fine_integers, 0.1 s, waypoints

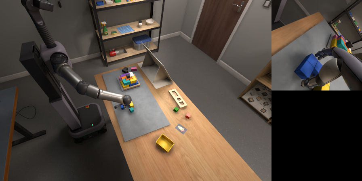R 418 -441 862, 0 -1 -100, 11 99 -1, 70, tips 13 -2 104, 20 80 105, 5 80 105, -8 34 55. Base. Camera 248 -1102 1820, 26 60 -76, 91 -41 -1
41798,-44129,86172,-1686,-31361,90,6956,1254,-190,10411,2002,8024,10529,526,8029,10508,-813,3391,5528,0,0,0

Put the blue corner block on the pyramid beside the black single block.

41831,-44094,85737,-1819,-31391,1,6919,1260,-89,10412,1998,8049,10496,515,8058,10478,-815,3398,5453,-1,-18,0
